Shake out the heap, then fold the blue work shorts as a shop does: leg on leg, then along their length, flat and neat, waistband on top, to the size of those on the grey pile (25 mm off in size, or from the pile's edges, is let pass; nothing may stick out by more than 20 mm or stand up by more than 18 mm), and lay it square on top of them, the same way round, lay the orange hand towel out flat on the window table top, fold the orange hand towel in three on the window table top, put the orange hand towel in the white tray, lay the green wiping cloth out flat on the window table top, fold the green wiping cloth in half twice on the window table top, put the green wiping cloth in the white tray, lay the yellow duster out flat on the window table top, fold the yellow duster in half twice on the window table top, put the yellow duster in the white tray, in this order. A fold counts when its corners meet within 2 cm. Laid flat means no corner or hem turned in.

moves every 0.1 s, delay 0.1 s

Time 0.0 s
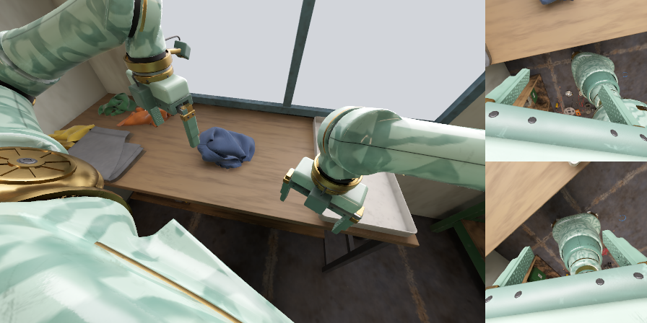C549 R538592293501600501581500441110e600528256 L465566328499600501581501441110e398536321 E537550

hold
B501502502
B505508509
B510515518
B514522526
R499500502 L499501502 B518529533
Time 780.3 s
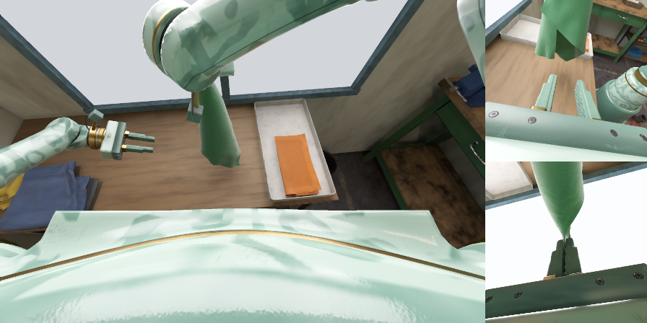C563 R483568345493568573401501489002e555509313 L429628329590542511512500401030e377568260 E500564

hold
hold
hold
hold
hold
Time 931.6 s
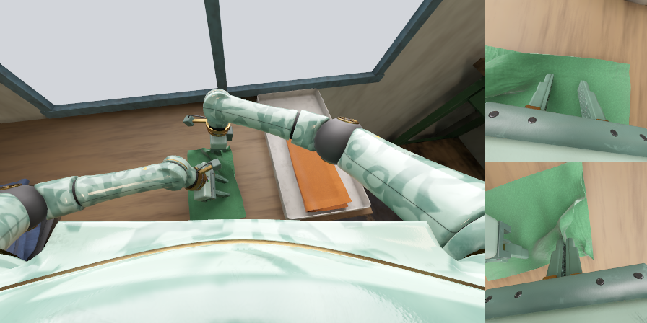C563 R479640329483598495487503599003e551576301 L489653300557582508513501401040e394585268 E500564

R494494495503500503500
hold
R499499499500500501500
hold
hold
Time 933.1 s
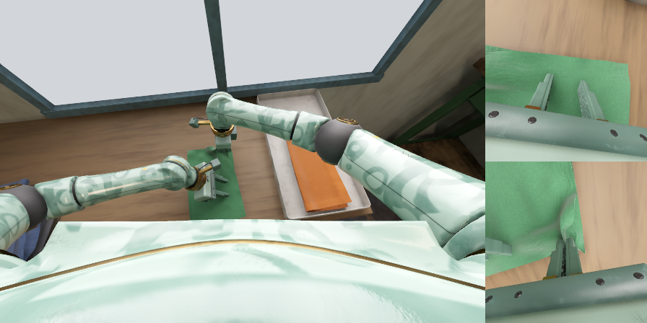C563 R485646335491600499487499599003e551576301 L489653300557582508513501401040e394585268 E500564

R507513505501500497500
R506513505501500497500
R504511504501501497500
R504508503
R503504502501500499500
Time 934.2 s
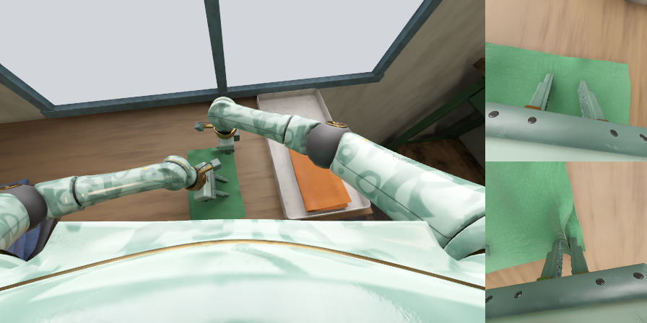C563 R489653338497600500487499599022e546577299 L489653300557582508513501401040e394585268 E500564

R500500508500500500514
R500501509
R499501509500500500506
R499498506
R500496503
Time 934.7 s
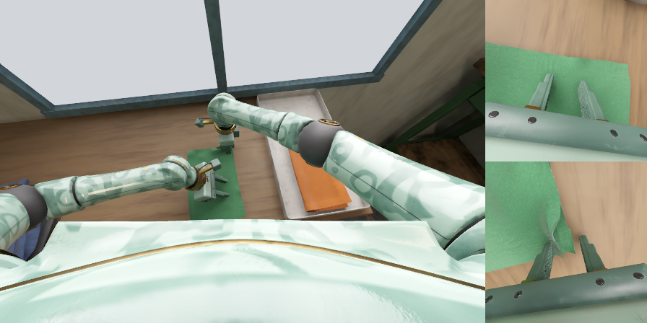C563 R488653342497600500487500599042e542575299 L489653300557582508513501401040e395585268 E500564

R500493499
R500491497
R501492497
R501494498
R500496499
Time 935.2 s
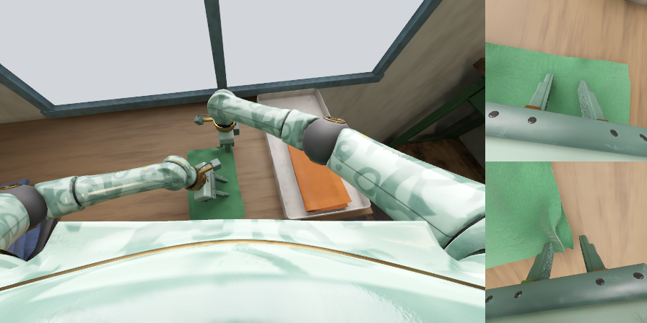C563 R489650342497600500487499599042e544575300 L489653300557582508513501401040e394585268 E500564

hold
hold
hold
R500500496
R501499492
R503499489500500499500
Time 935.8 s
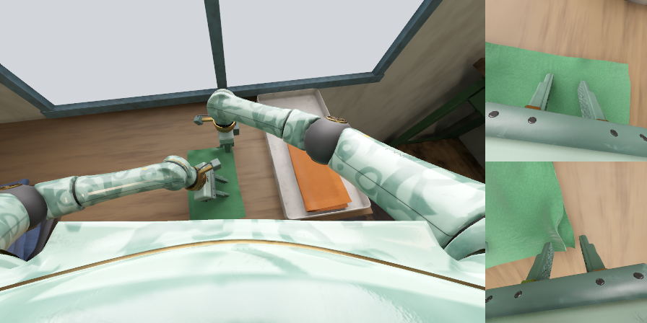C563 R489649341497600500487500599042e545575300 L489653300557582508513501401040e395585268 E500564

R504499488
R503501489500500499500
R502502490e506501501
R501502493
R500502495
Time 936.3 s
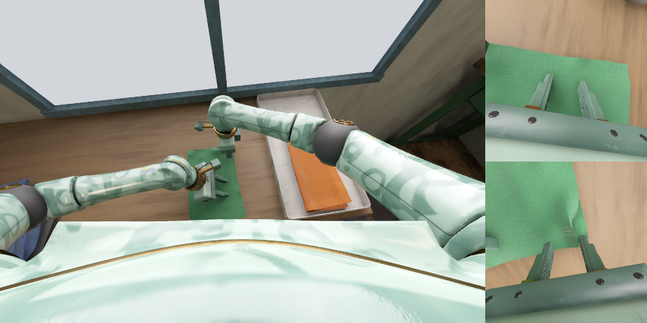C563 R490649335499600501487499599042e550577300 L489653300557582508513501401040e395585268 E500564

R500503496
R500503498
R500503499
R500502498
R501502497
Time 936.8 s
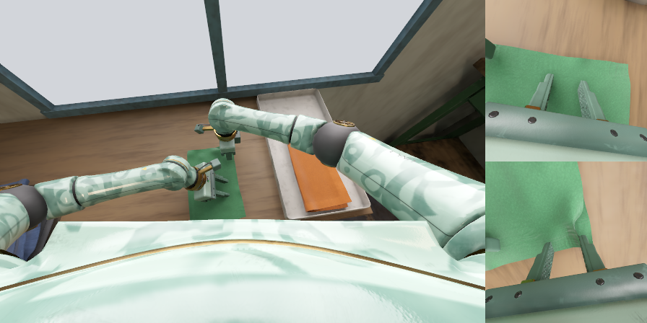C563 R490651334499600500487499599042e550577300 L489653300557582508513501401040e394585268 E500564

R502502496
R501502496
R501502496
R501501496
R502501496
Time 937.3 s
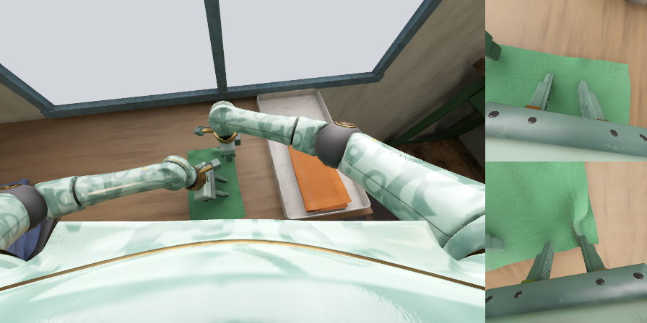C563 R490651332499600501487499599042e552578300 L489653300557582508513501401040e395585268 E500564

R502501496
R500500496
hold
hold
hold
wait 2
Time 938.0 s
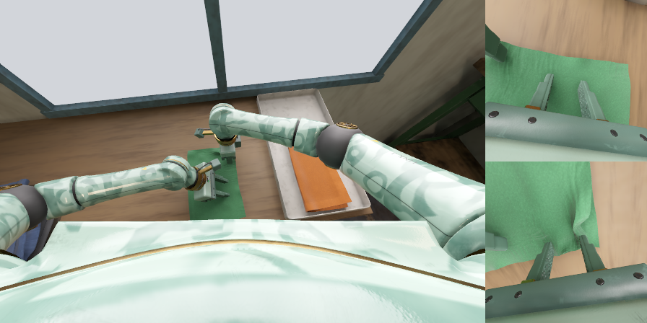C563 R490651331499600500487500599042e553578299 L489653300557582508513501401040e394585268 E500564

R500500500499500500500
R500501499498500500500
R501502499497500500500
R501503499496500499500
R501503500496500499500
R499503499
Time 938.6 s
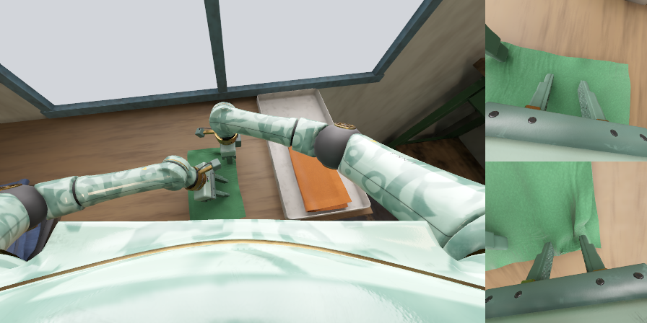C563 R491652330499600496487504599042e551578299 L489653300557582508513501401040e394585268 E500564

R500502499499500500500
hold
hold
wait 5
R500500500
R500502500
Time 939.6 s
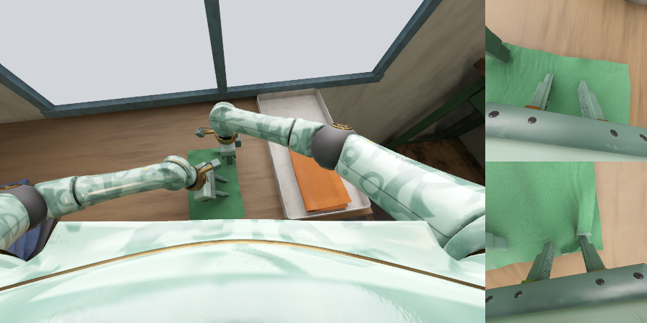C563 R491653330500600494487506599042e550578299 L489653300557582508513501401040e394585268 E500564

R500503500
R500504499
R500504499
hold
hold
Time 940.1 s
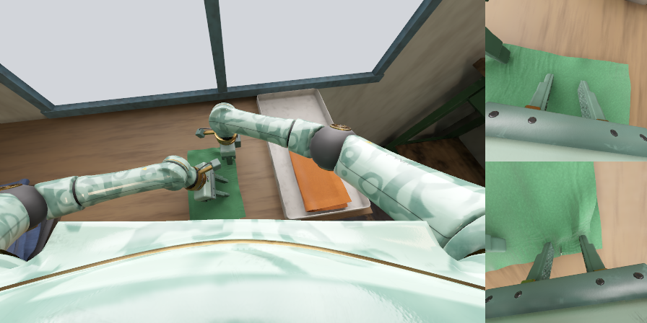C563 R490654331500600494487506599041e549579299 L489653300557582508513501401040e394585268 E500564

hold
hold
hold
R500503499
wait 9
R500501500
R500502499
R500502499
R501501499
hold
hold
hold
